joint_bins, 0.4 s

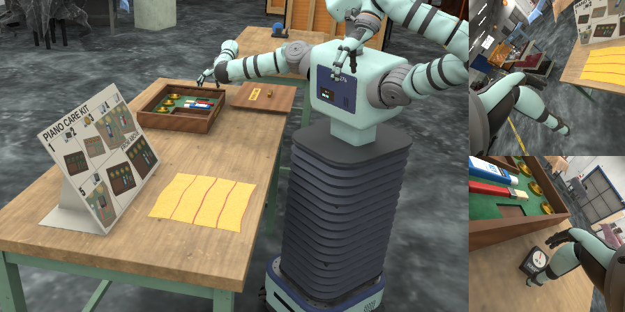R joints 61 52 121 90 16 -137 -52, 181 -711 39, 0 0 -100, 93 -37 0, 73, tips 13 -3 105, 18 82 106, 3 82 106. L joints 153 95 -95 122 -118 119 -151, 379 267 403, 1 -1 -100, -97 -26 -1, 81, tips 13 10 103, 18 -89 104, 3 -90 105. Torso joints 220. Base. Camera 1252 1041 725, -51 -73 -45, -83 56 4

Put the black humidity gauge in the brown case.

123 125 132 126 130 133 126 228 128 128 128 128 128 128 128 128 128 128 128 128 128 128 128 128 255 128 128 128 128 128 128 128 128 128 128 128 128 128
